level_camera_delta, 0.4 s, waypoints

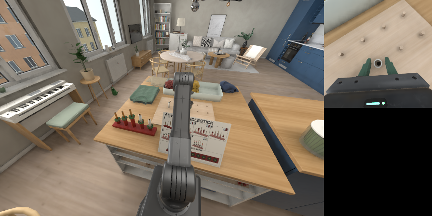R 269 696 848, 36 85 38, 73 0 -69, 40. Base. Head 15 40. Camera 755, 0 65 76, 100 0 0

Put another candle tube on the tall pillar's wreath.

R499502500500500500472 B500500500 E499500
